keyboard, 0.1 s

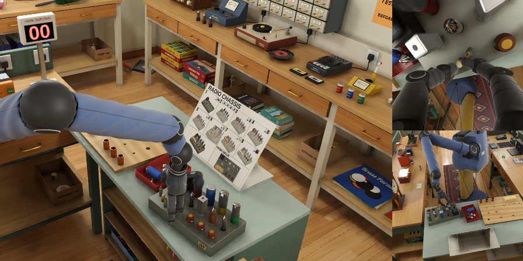R -18 1045 1180, -8 97 22, 18 24 -96, 32, tips 0 -10 174, 15 16 176, -15 72 178. Base. Camera 1127, 3 53 85, 100 -6 0

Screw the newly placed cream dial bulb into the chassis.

> w1 e10 x15
